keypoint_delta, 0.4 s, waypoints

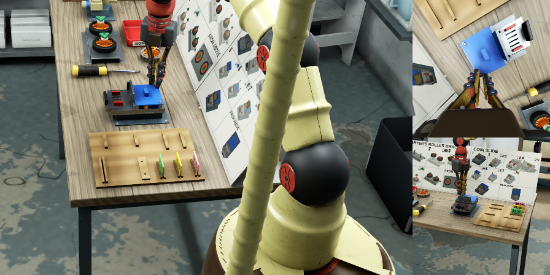R -43 1033 1649, 0 100 0, -98 0 20, 7. Base. Camera 1113, 6 60 80, 100 -10 0

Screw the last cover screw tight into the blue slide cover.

R501500500490500496508500505 B500500500
